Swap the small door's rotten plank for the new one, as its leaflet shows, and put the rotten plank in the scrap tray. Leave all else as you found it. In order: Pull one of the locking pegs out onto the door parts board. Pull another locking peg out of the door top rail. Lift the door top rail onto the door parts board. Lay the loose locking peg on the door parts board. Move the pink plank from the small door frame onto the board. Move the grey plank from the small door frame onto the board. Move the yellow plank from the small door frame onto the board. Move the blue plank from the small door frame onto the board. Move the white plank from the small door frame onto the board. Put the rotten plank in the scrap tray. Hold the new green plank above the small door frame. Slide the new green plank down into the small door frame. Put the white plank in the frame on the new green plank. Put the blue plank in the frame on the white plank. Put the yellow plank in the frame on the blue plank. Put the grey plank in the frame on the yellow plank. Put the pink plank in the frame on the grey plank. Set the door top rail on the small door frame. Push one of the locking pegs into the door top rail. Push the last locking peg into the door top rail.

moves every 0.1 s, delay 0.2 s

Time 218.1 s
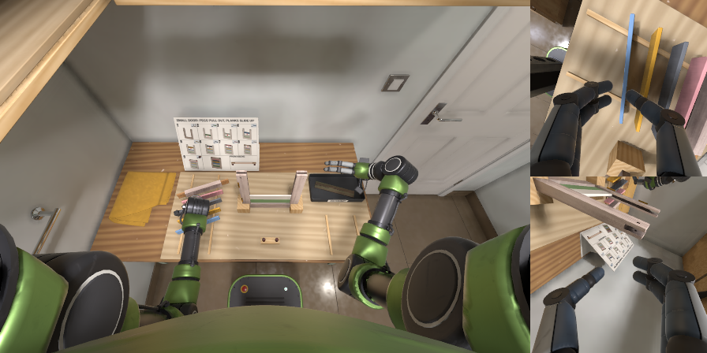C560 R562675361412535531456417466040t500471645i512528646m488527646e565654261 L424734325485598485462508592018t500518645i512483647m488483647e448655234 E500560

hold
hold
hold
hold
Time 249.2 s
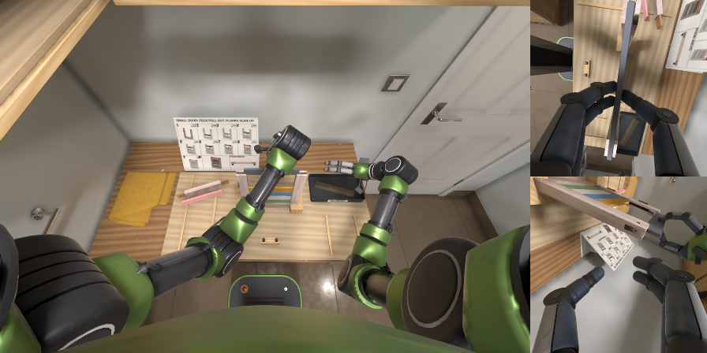C560 R562675360412535531456417466040t500471645i512528646m488527646e564654261 L506671354480598491494507600003t500510644i512491646m488490646e470647276 E500560

L499557500
L499553500
L499544500
L499532499
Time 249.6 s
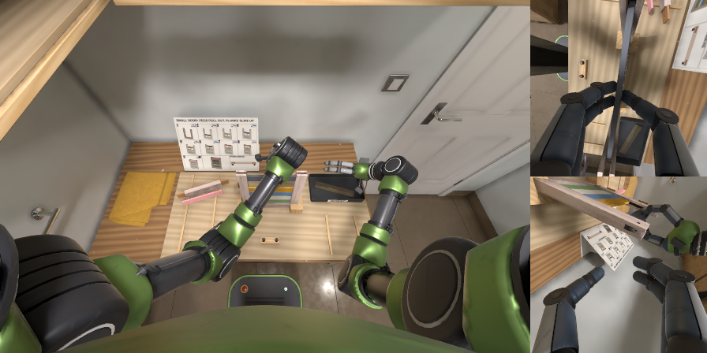C560 R562675360412535531456417466040t500471645i512528646m488527646e564654261 L506689354480597490494509599003t500510644i512491646m488490646e468649274 E500560

L499522498t500493497i500507497m500507497
L499512498t500498499i500502499m500502499
Lt500501500i500499500m500499500
Lt500502500i500498500m500498500
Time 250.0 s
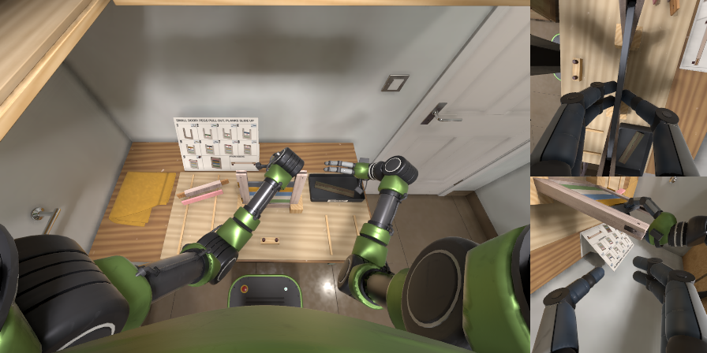C560 R562675360412535531456417466040t500471645i512528646m488527646e564654261 L506697354480598490494509599003t500511644i512491646m488490646e467649272 E500560

L499500499t500503500i500497500m500497500
L499494499500501500500t500504500i500496500m500496500
L499485498t500503500i500496500m500497500
L499474497501503500500t500503500i500496500
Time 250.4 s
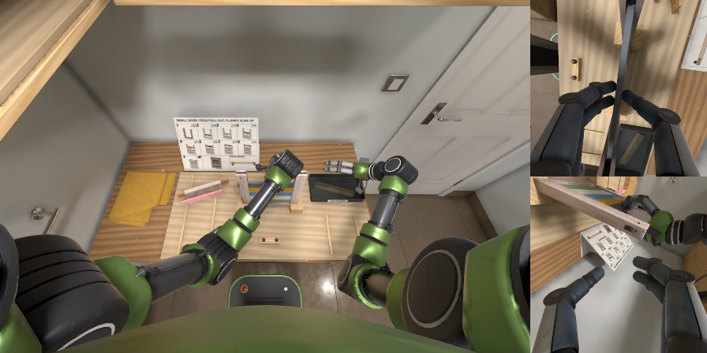C560 R562675360412535531456417466040t500471645i512528646m488527646e564654261 L506698354480598490494509599009t500513644i512488646m488487646e467649272 E500560

L499466494501503500500t500502501m500498501
L499467484501503500500t500502501
L499474472501502500500
L498484456
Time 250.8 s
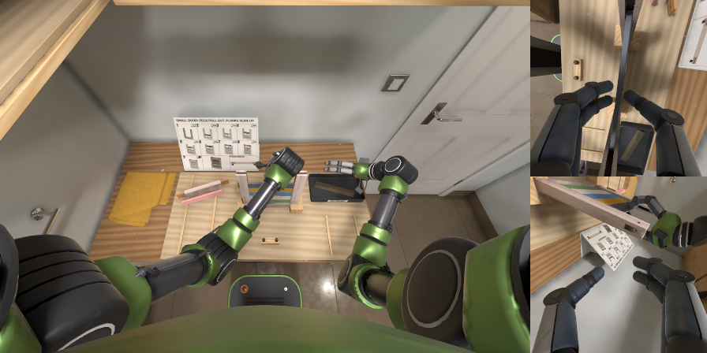C560 R562675360412535531456417466040t500471645i512528646m488527646e564654261 L506689353480598492497508600016t500517645i512483646m488484646e467650272 E500560

L494492445
L484501445500498500500
L471509452500494500500
L452520467499490500500
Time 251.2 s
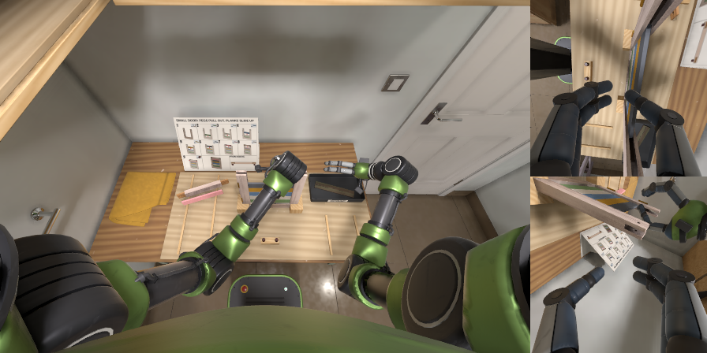C560 R562675360411534531456417466040t500471645i512528646m488527646e564654261 L506685341480598493498507600017t500518645i512483646m488483647e462653262 E500560

L437528480499488501500
L426534488499486501500
L421536492500485501500
L420538495500485500500
